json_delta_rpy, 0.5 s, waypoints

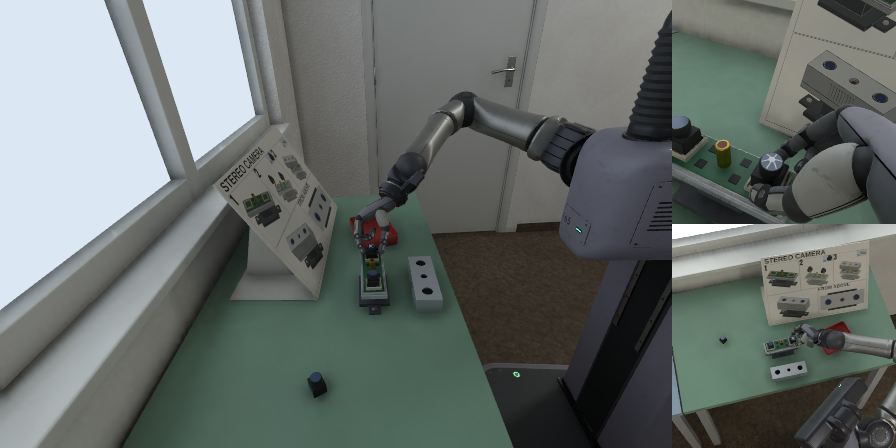R 506 9 75, -4 65 -76, 100 6 0, 13, tips 13 21 105, 13 57 106, 5 36 63, -8 34 56. Base. Camera 484 576 458, 14 -86 -49, -99 -11 -10

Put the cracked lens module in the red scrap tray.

{"arm": {"position": {"x": -0.3, "y": 0.1, "z": -0.1}, "grip": 0.00, "thumb": {"thumb_x": 0.9, "thumb_y": 18.9, "thumb_z": -5.4}, "index": {"index_x": 2.0, "index_y": -16.1, "index_z": -5.4}, "middle": {"middle_x": 0.0, "middle_y": 0.1, "middle_z": -2.4}, "ring": {"ring_x": 0.0, "ring_y": 0.0, "ring_z": -2.0}}, "base": {"forward": 0.0, "left": -0.1, "turn_left": 0.0}}
